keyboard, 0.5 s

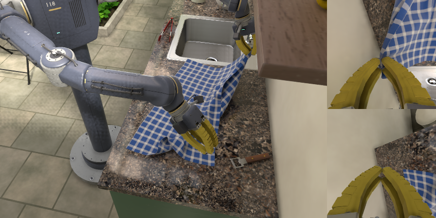R 148 661 446, 62 68 -39, -54 73 42, 0. L 393 650 946, 40 89 -20, -80 45 39, 1. Camera 837, 0 73 68, 100 0 0

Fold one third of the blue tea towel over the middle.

R> d13 f56 w30 i28 e26 l18 z40 L> x1
